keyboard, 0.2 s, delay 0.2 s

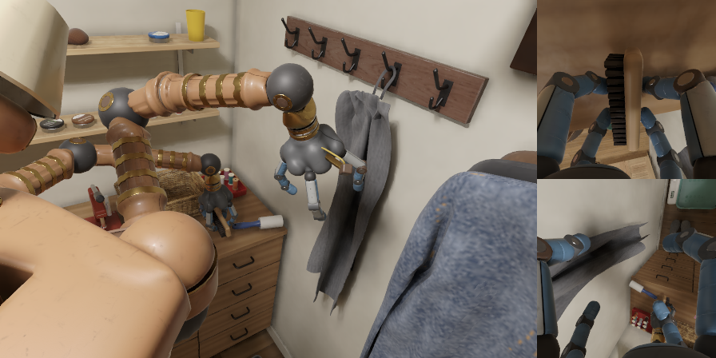R 166 440 652, 40 88 25, -91 33 26, 131, tips 0 -76 179, 75 0 179, 0 75 179, -76 0 178. L -120 929 1071, 13 99 7, 34 -11 94, 53, tips 0 36 178, 36 -4 178, 3 -37 177, -35 3 178. Camera 1002, 5 55 83, 100 -9 0

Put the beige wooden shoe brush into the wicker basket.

L> a2 r40 s3 x15 index 0 2 0 middle -1 0 0
